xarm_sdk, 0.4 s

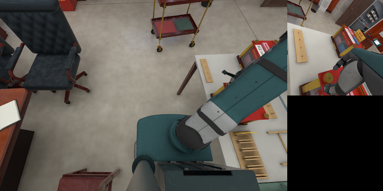R 398 -385 1019, -1 -1 -100, 66 -75 0, 28, tips 15 17 125, 15 76 125, 6 44 74. Base. Head 0 66. Camera -1 173 1716, 41 0 -91, 0 -100 0
arm.set_servo_cartesian([398.0, -385.2, 1019.5, 179.9, 1.1, 41.1])
arm.set_gripper_position(245)
arm.move_thumb(14.5, 17.4, 124.6)
arm.move_index(15.3, 76.3, 125.4)
arm.move_middle(6.5, 43.8, 74.0)
base.move(0.0, 0.0, 0.0)
head.move(-0.1, 65.9)

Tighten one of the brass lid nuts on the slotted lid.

arm.set_servo_cartesian([398.1, -384.3, 1004.5, 179.9, 1.1, 41.1])
arm.set_gripper_position(247)
arm.move_thumb(14.6, 17.2, 124.6)
arm.move_index(15.4, 77.0, 125.6)
arm.move_middle(6.5, 43.8, 74.1)
base.move(-0.2, 0.0, 0.0)
